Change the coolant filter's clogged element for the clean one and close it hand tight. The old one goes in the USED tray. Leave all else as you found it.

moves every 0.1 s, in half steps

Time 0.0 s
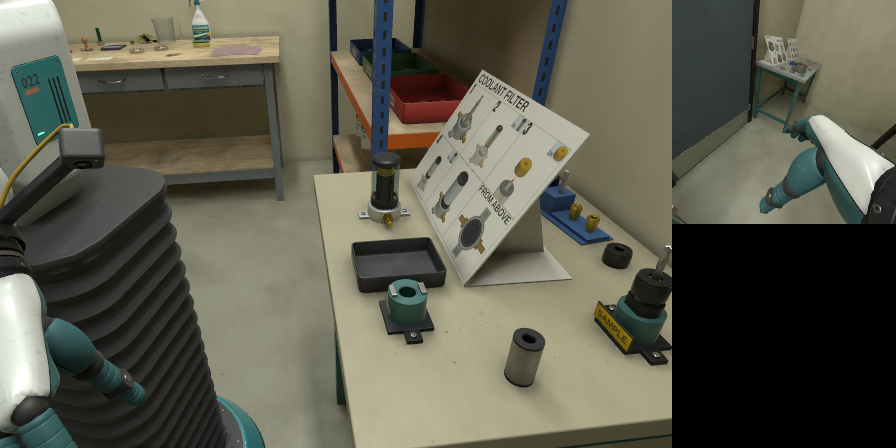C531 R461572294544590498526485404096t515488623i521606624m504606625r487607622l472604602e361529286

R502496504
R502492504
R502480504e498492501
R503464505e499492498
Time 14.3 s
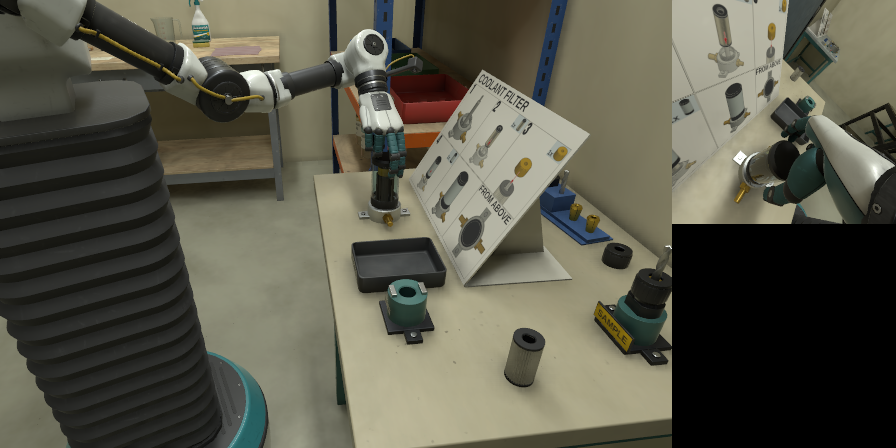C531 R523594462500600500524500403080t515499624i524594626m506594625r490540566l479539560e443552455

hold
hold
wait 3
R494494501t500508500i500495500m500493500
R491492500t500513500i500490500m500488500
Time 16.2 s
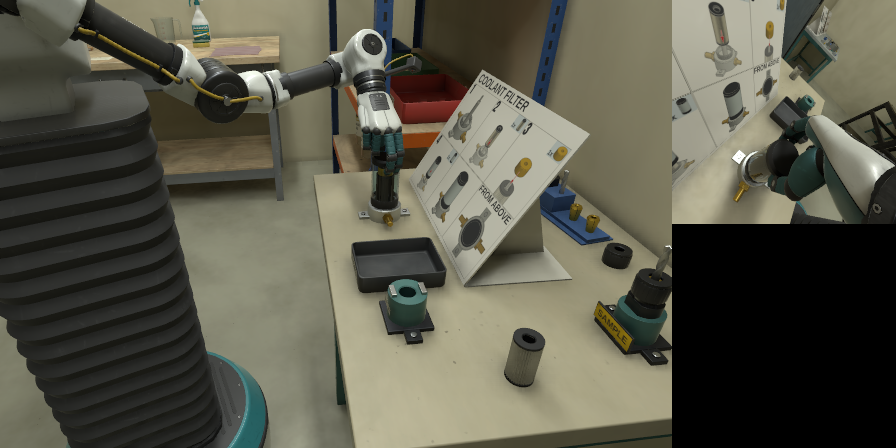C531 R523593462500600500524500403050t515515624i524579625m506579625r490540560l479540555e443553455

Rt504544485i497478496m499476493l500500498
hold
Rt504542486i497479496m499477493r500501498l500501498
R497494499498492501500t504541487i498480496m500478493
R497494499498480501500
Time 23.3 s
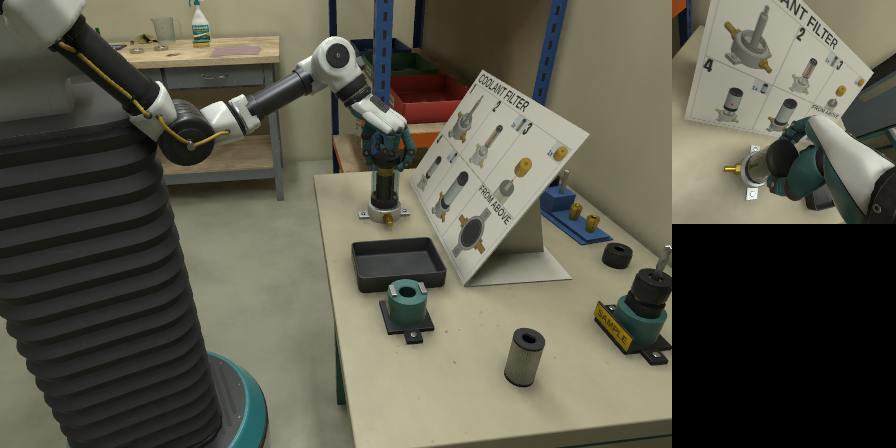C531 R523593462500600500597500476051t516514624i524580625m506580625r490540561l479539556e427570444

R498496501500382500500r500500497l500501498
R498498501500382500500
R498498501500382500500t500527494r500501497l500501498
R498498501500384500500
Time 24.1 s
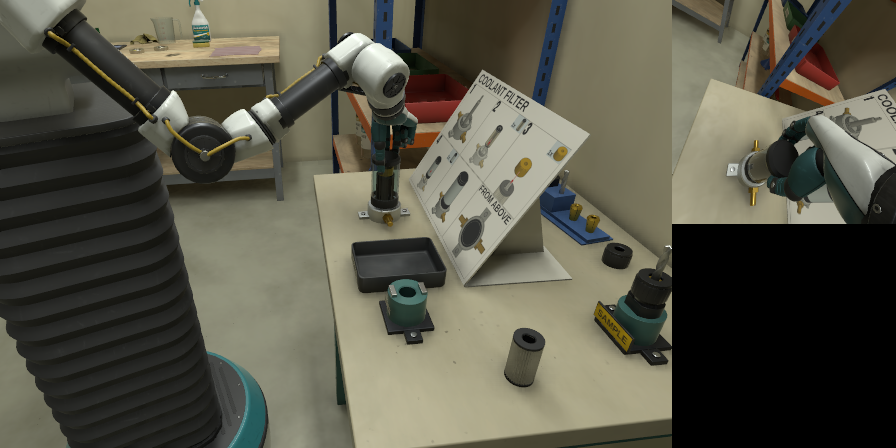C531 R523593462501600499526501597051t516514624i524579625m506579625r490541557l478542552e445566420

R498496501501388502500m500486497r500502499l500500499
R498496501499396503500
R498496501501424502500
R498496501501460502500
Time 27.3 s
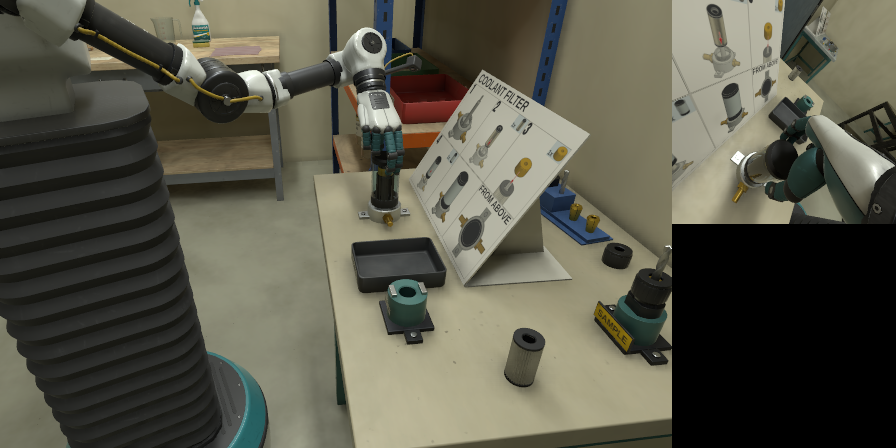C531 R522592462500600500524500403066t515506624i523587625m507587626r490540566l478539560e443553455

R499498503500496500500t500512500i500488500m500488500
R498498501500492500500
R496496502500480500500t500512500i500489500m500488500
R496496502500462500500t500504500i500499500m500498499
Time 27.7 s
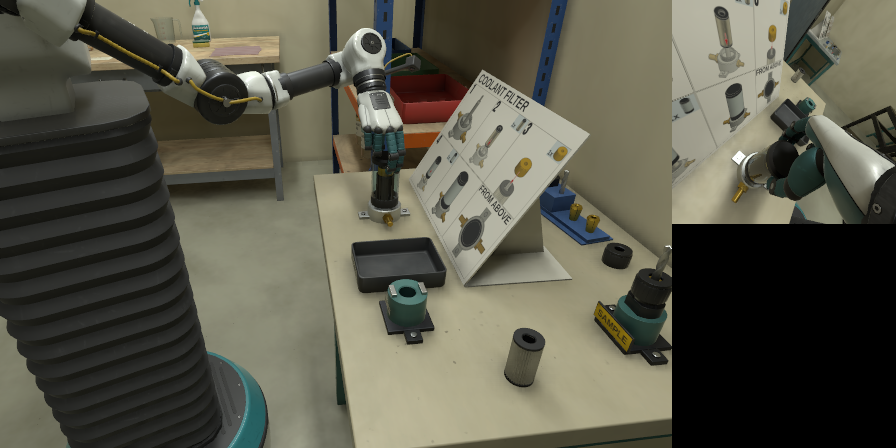C531 R523592462500600500529500404053t516512625i524579626m507580626r490540566l478539560e442554454

R497498504500434500500t500515498i499496499m499495498r500500497l501501498
R497498504500408500500t501525495i499490498m499490496
R496496502500390500500t501526495i499488498m500488497r500500497l501500497
R497496499499386498500t501527495i499485498m500485497r500500497l501500497
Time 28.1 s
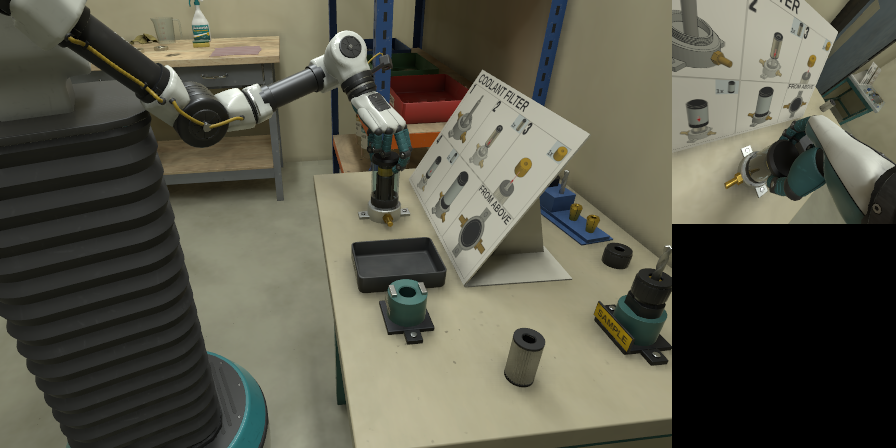C531 R523593462499600500575501434051t516514624i524580625m506580625r490540564l479539558e432564450

R497496499499384498500t500526495r500500497
R497496499499382498500r500500497l500500498
R498496501500384500500i499486498r500500497l500500498
R500496500500384500500
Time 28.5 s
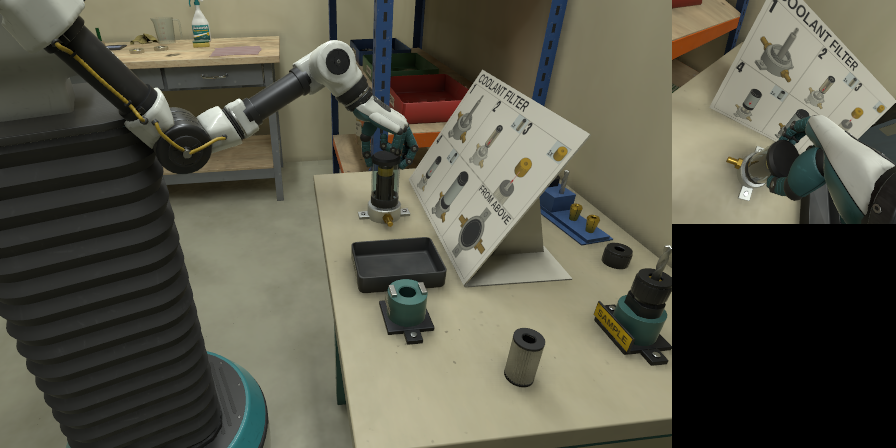C531 R523592462500600500600500505051t516514625i524579625m506580625r490540560l479539554e427572440

R500496500500382500500i499487498r500501497l500501498
R497496499500382500500
R500496500501382502500
R500498500501382502500t499527494r499501499l500501499
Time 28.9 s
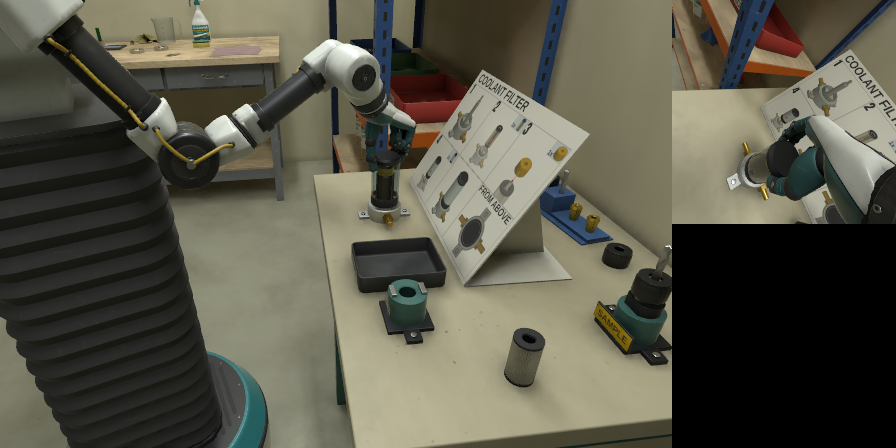C531 R523592462500600499568500574051t516513625i524579625m506579626r490541557l479540552e436571424

R500496500501382502500
R500496500501384502500
R500496500501386502500r500501499l500501499
R500496500501392502500
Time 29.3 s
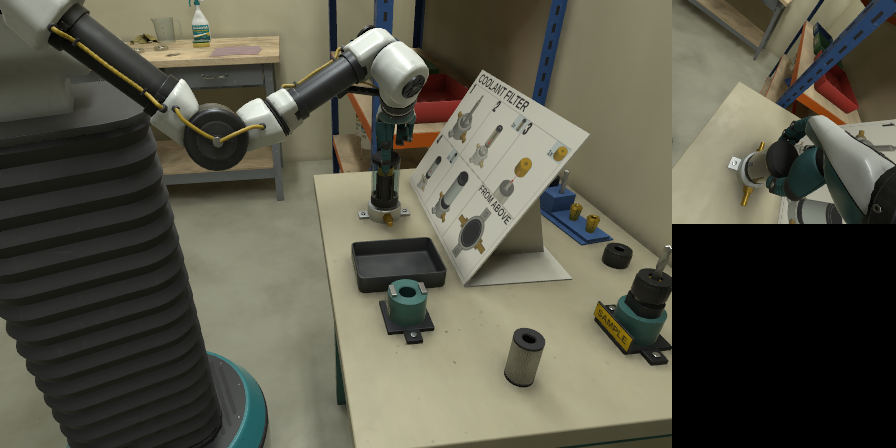C531 R522592462501600499497501600051t517513624i524578625m506579625r490542557l478542552e451560421

R500496500501406502500
R500496500501442502500
Rt497527494r500501500
hold
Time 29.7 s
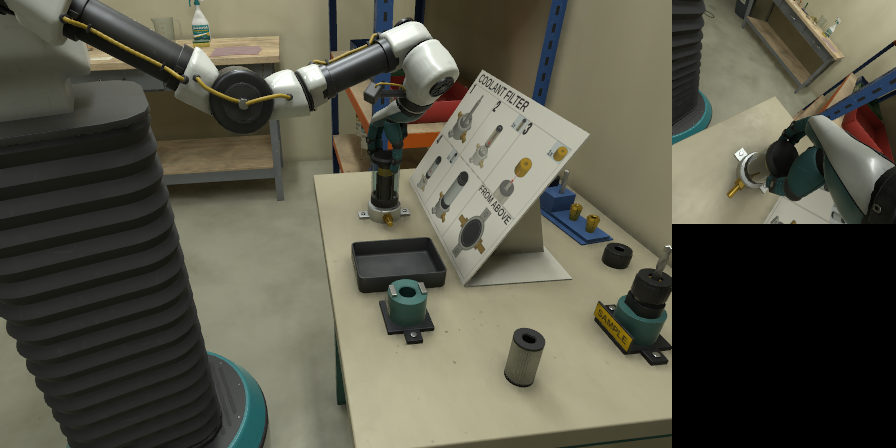C531 R523592462501600501455500589051t517513624i524579625m506579626r490542556l478542551e460549427

hold
R499496503498506501500t497518497i499491499m500491498
R499496503498512501500t500504500i500498500m500498500
R501496502498530501500t500499500i500502500m500501500
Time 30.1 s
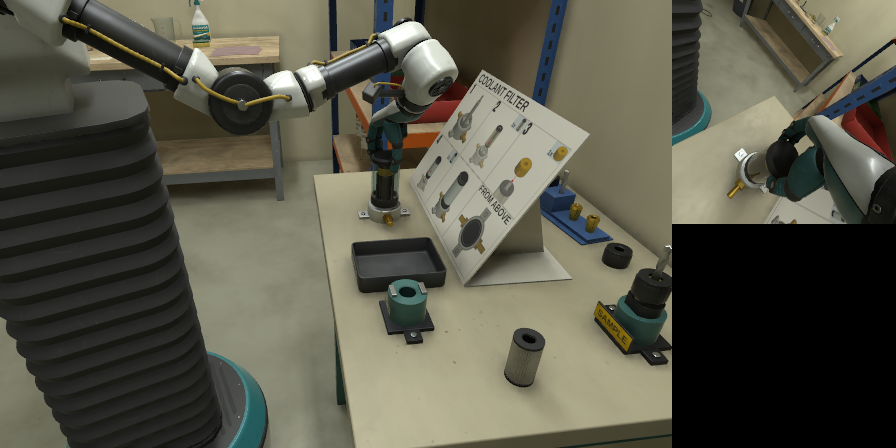C531 R523592462501600500458500591052t517512624i525579625m506579626r490543556l478542551e459550426

R500496500498550501500t501497500i500504500m500504500
R497498499498580501500t500494500i499506500m500507500r500499501l500500501
R495498498500602500500t499493500i499508500m500507500r500498503l501498503
R493498499500614500500t498496500i499505500r500497504l501497504
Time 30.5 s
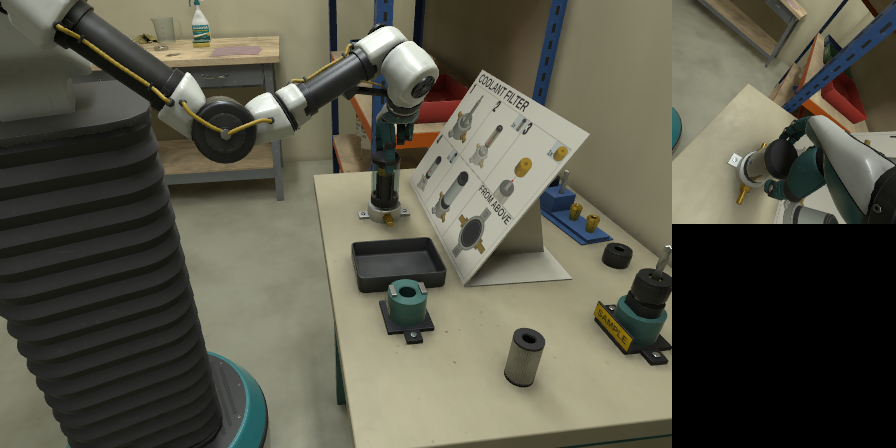C531 R523592462500600499504501600065t517506624i524586625m506586626r490542557l478542552e450561420

R495496503502616499500t498499500i500501500r500499506l500499504
R497496504500618500500t499501500l500499502
R499496503500616500500r500499503l500500502
R499498503500616500500r500500502
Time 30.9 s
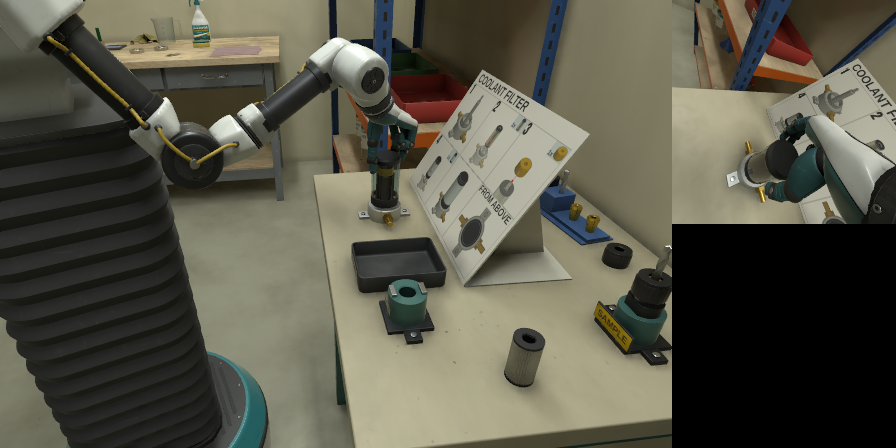C531 R523592462500600500573500569067t515506624i524587625m506588626r490540563l478539556e435572425

R498498501500616500500r500500502l501500502
R496498502497618499500r500500502
R496496502496618500500l500500502
R497498504496616502500r500500501
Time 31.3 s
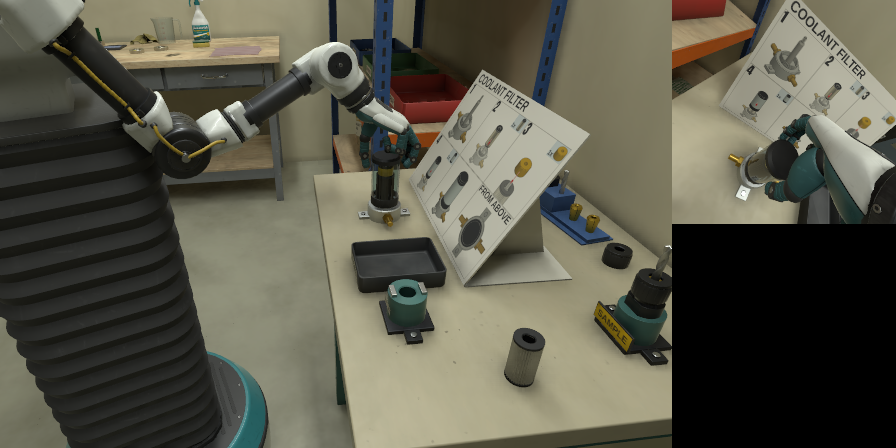C531 R523592462500600501600500498067t515506624i524587625m506588626r490540566l479539558e427572440

R499498503498618501500l500500501
R499498503498616501500
R497496504498618501500
R497494504496618502500
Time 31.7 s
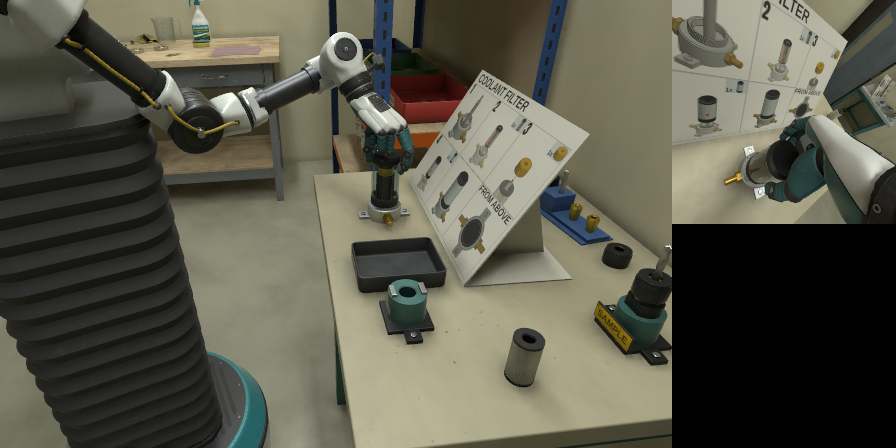C531 R523593462500600501570501429067t515506624i524587625m506588626r490540566l478539559e432564451

R496494502496610502500
R497494499498574501500
hold
R496496500500506500500
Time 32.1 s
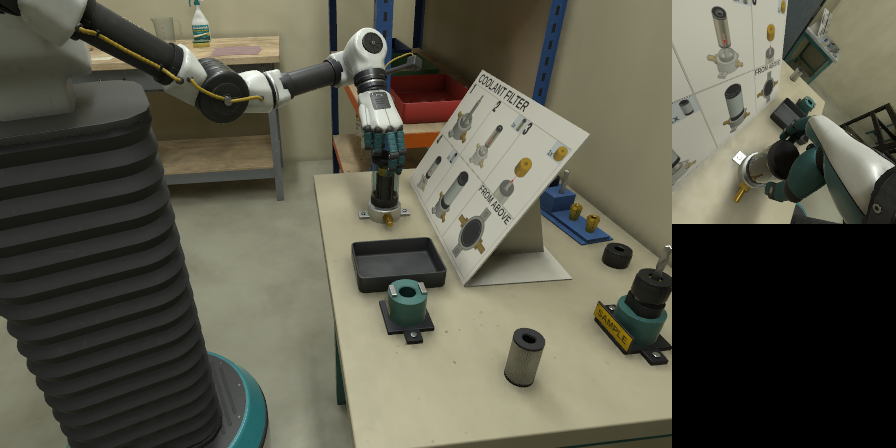C531 R523592462500600500525500403067t515506624i524587625m506588626r490540566l478539559e443553455

hold
hold
R498496501500496500500t500512500i500488500m500488500
R498496501500488500500
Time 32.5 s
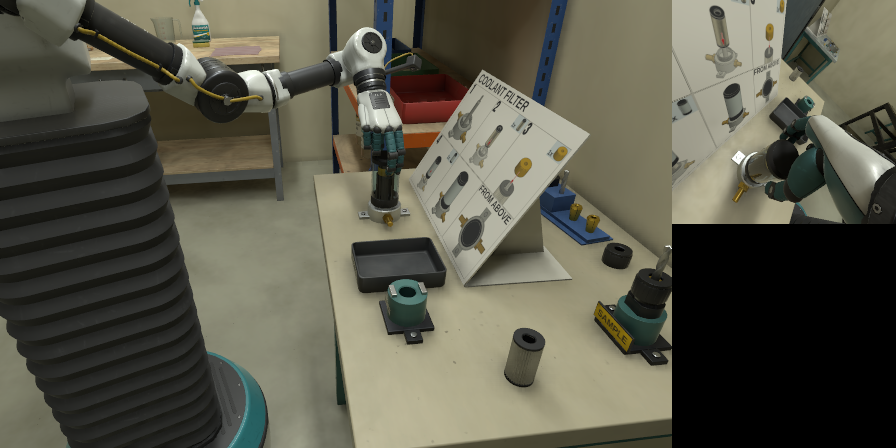C531 R523592462500600500525500403061t515508624i524584626m506585626r490540566l478539559e443553455

R498496501500470500500t500511500i500488500m500488500
R496496502500450500500t500503500i499499500m500498499
R495496503500422500500t500514498i499495499m500494498r500500498l501500498
R495496503500400500500t501524496i498490498m500490496r500500497
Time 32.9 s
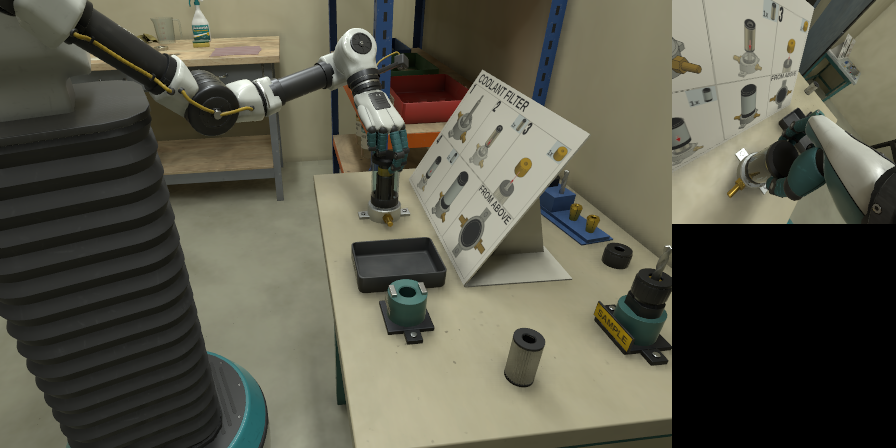C531 R523592462500600500553500415052t516512625i524580626m506580626r490540566l479539559e436560453

R496496502500386500500t501526495i499487498m500488496r500500497l501500497
R498496501499384498500t500526494i499484497m500485496r500500497
R497496499499382498500t500526495r500500497l500500498
R497494499499382498500r500500497l500500498
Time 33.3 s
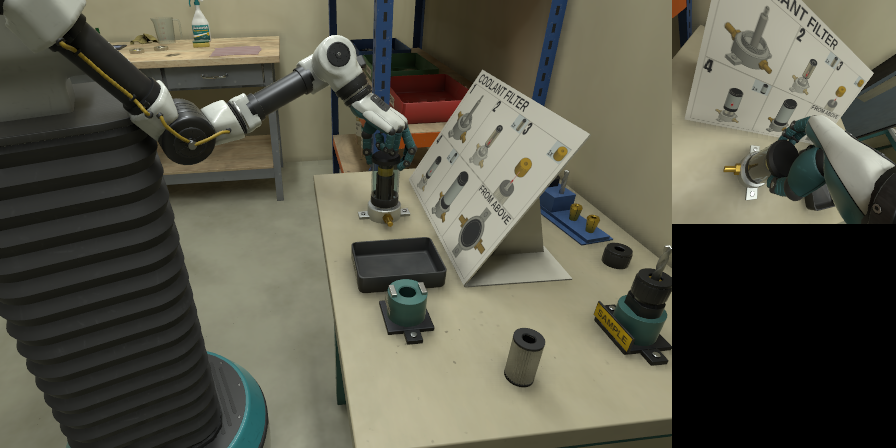C531 R523592462500600500597500476051t516514624i524579625m506579625r490540562l479540556e427570445

R498494501500382500500i498486498r500500497l500500498
R498496501500384500500
R498496501502384499500r500501497l500501498
R497496499502382499500
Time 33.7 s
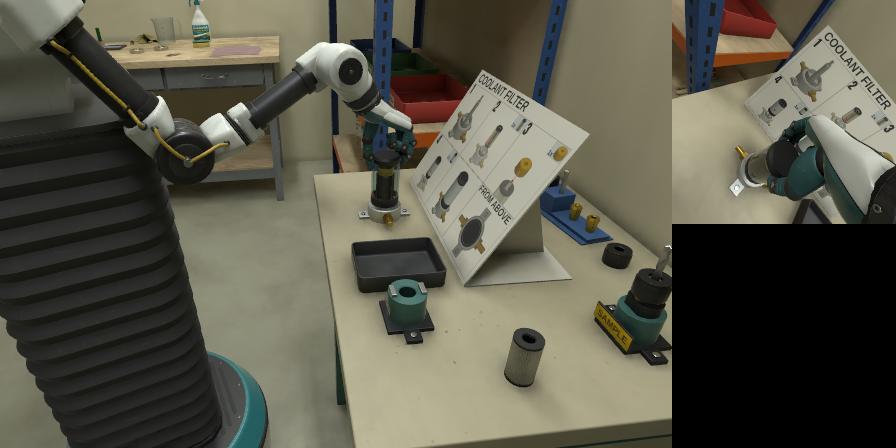C531 R523592462500600499586500551051t516513624i524579625m506579625r490540559l479540553e432573430

R498496501501384502500
R498496501501382502500r499501499l500501499
R498496501501384502500
R500496500501384502500
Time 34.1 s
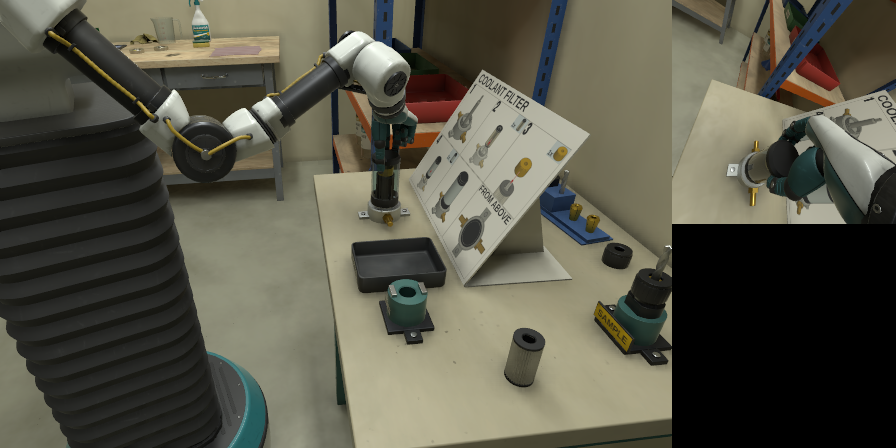C531 R522592462500600499525501597051t516513624i524578625m506579625r490541557l478541552e446565420

R500496500501390502500t499527494m500487497r500502499l500501499
R500496500501396502500
R498494501501424502500
R498494501501460502500
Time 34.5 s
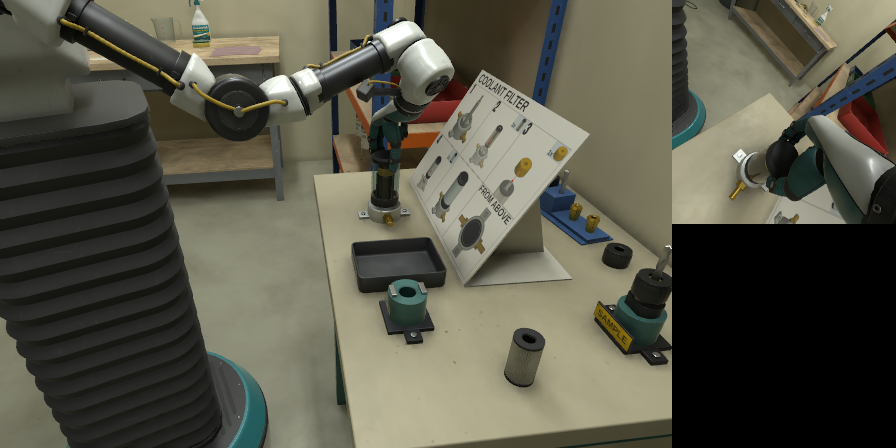C531 R523592462500600500460500592051t517513624i524579625m506579625r490543556l478542551e459551426

hold
hold
R498496501500504500500t498524495i499487498m500488497
R498496501498512501500t499511499i499494500m500494499
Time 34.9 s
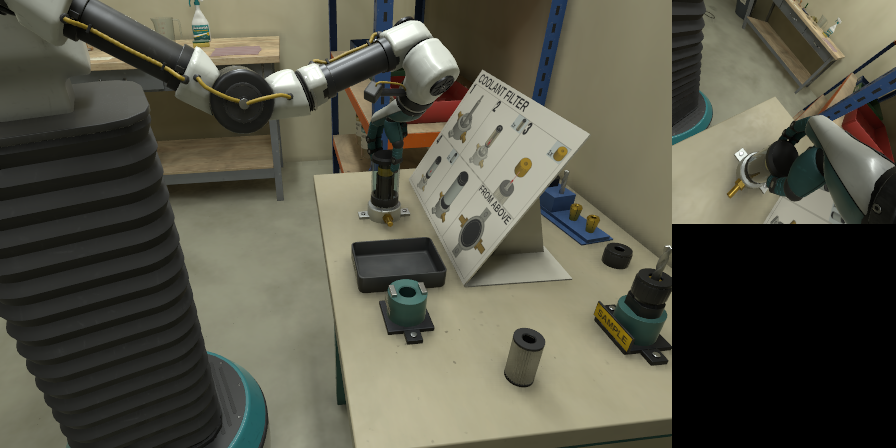C531 R523592462500600500456500590051t517513624i524579625m506579625r490543556l478542551e459549427

R498496501498530501500t500499500i500501500m500501500
R498496501498552501500t501498500i500503500m500503500
R498496501500580500500t500496500i500505500m500504500
R497496499500600500500t500493500i499508500m500508500r500499502l500499501
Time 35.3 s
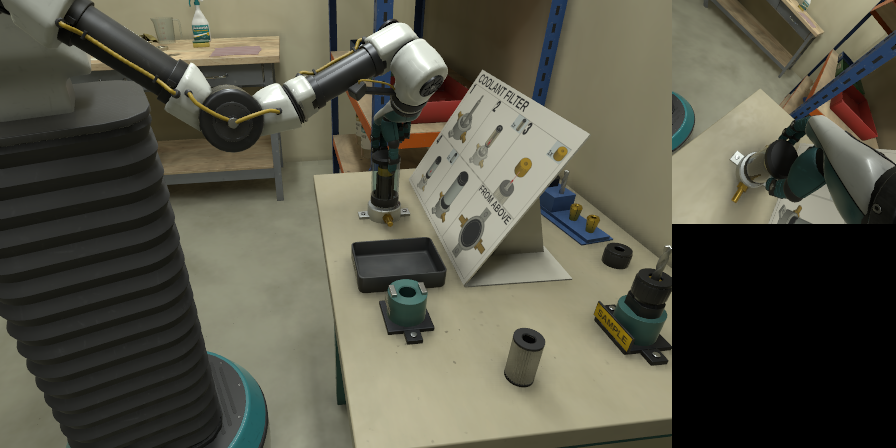C531 R523592462500600499485501599057t516510624i525582625m506582625r490543556l478542551e454557422

R496498500500614500500t499494500i499506500m500506500r500500504l501498505
R495496503500616500500t499498500m500503500r500499504l501497505
R495496503500616500500r500498506l501498505
R497496504500618500500l500500503
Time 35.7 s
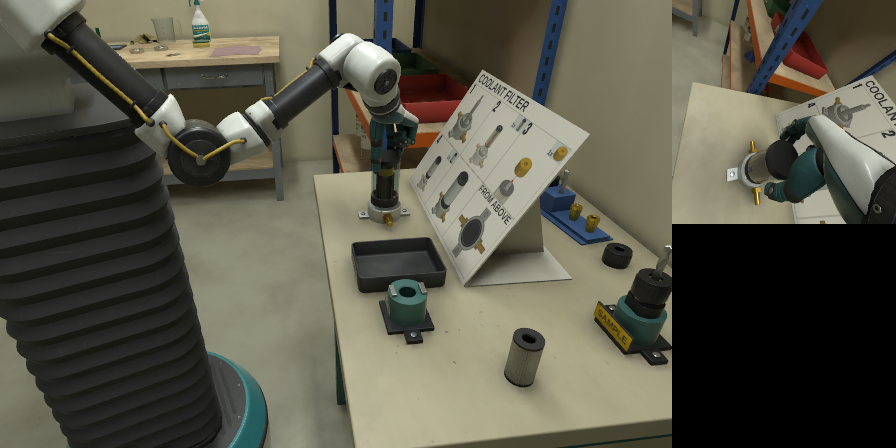C531 R523592462500600500558500582067t515505624i524588625m506587625r490541561l479539556e439570422

R498498501499616498500r500500503l500500503
R498498501497616499500r500500502
R498498501497618499500r500500502
R496498502498616501500
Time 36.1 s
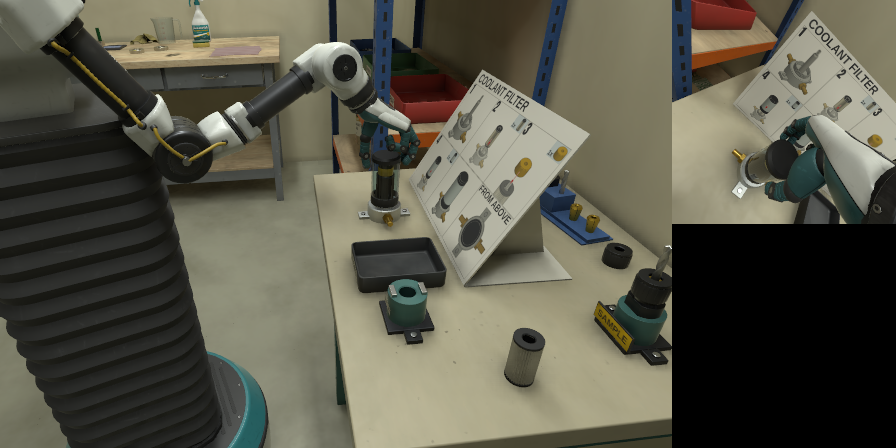C531 R523592462500600501598500517067t515506624i524588625m506587625r490541565l478539559e428573437

R497498504497616499500
R499498503496616502500
R499498503496618502500
R499496503498618501500
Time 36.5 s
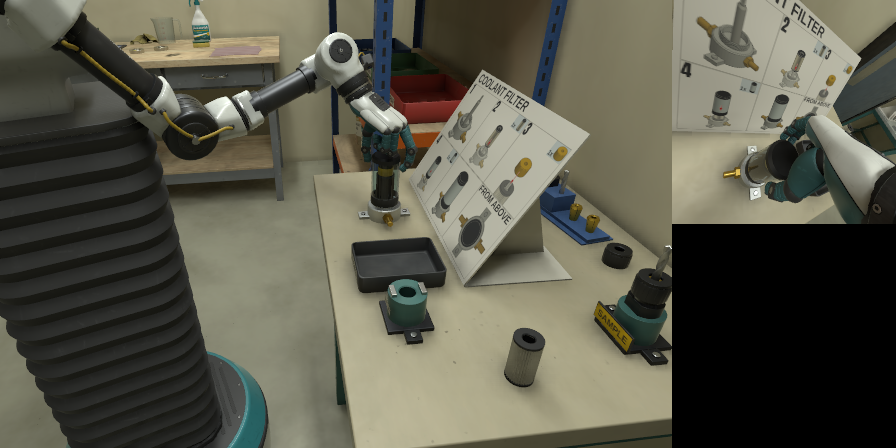C531 R523592462500600501582501443067t515506624i524588625m506587625r490541566l478539559e430566449

R496496502497616499500
R496494502497610499500
R496494500498574501500
R497494499498534501500
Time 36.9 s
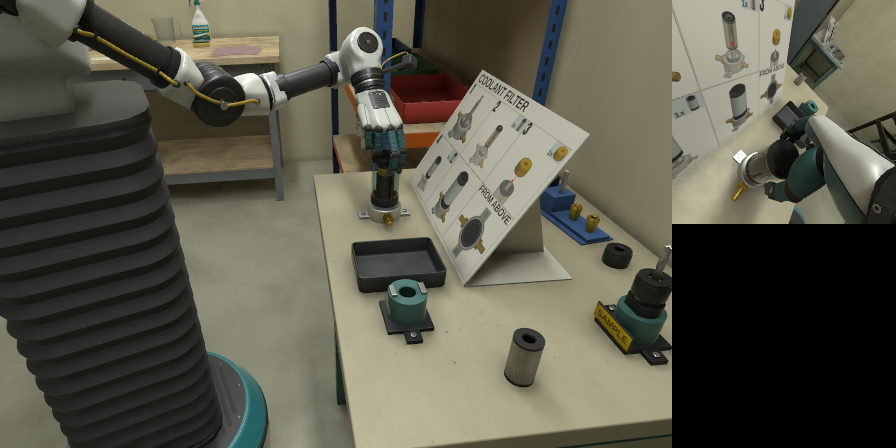C531 R523592462501600500528500404067t515506624i524588625m506587625r490541566l478539559e442554455

hold
hold
hold
hold
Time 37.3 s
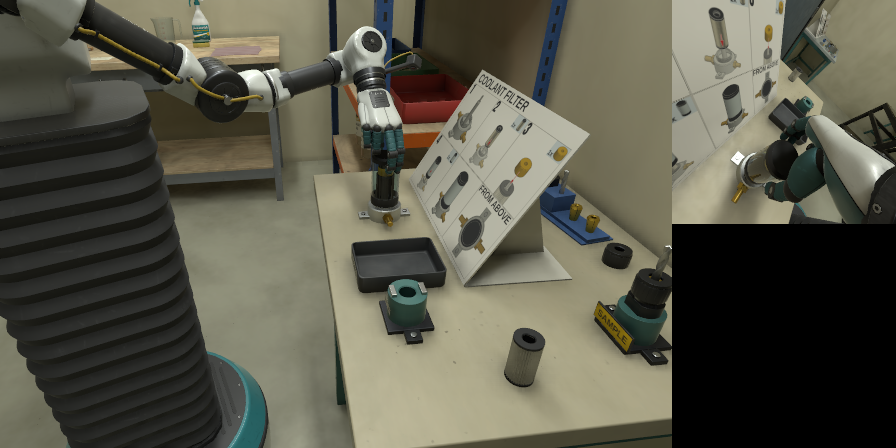C531 R523592462500600499525499403067t515506624i524588625m506587625r490541566l478539559e443553455

R498498501500496500500t500506500i500494500m500494500
R498498501500488500500t500512500i500488500m500488500
R496496502500470500500t500512500i500489500m500488500
R496496502502450499500t500502500i500498500m500500499
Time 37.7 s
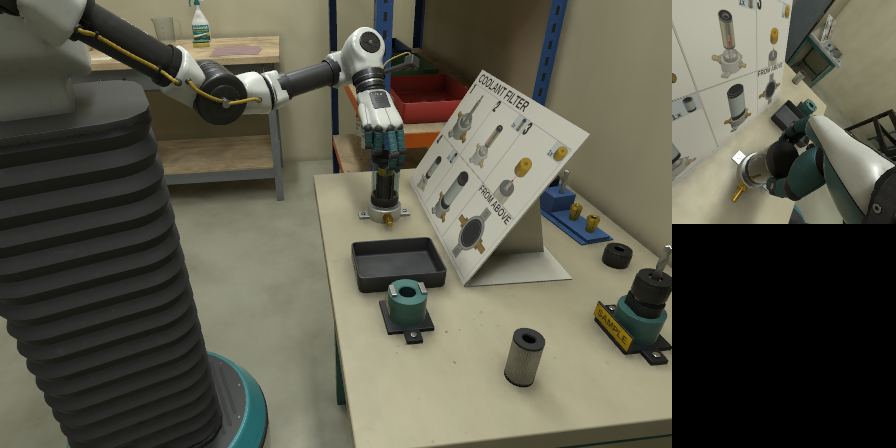C531 R523592462500600499533500406053t516512625i524580626m506580626r490541566l478539559e441555454

R496496502502422499500t500509499i500498499m500497498r500500499
R496496502500400500500t500519497i499493499m500492497r500500497l501500497
R496496502500386500500t500526495i499489498m500488497
R498496501500382500500t500524496i499488499r500500497
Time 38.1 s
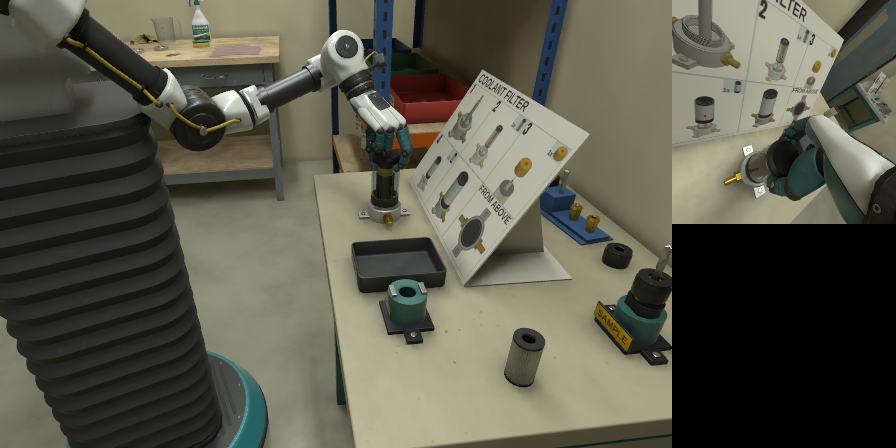C531 R523592462499600500580501441051t516514624i524580625m506580625r490541563l479539557e430566450

R498496501499382498500t500526495i499485498m500485497r500500497l501501498
R498496501499384498500i499486498l501501498
R498496501500384500500r500500497l500500498
R498496501500382500500l500500498
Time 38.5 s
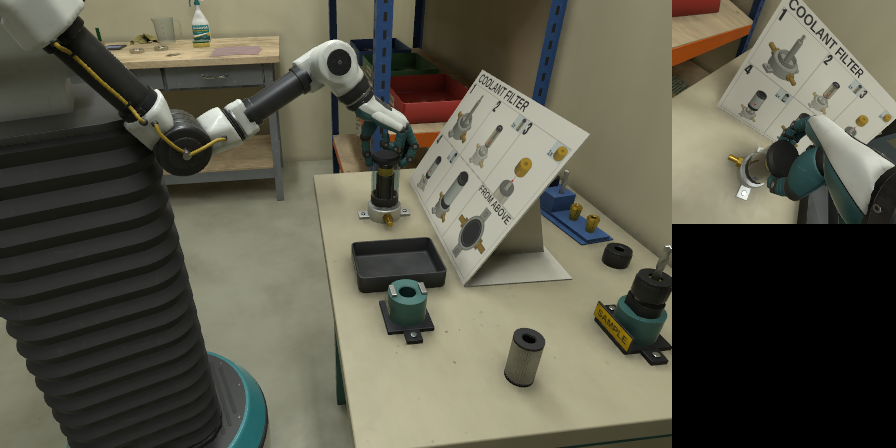C531 R523592462500600500599500514051t516513624i524579625m506579625r490541560l479540554e428572438

R498496501500382500500r500501497l500500498
R498496501502382499500
R498496501501382502500l500501498
R498496501501382502500m500487497r499501498
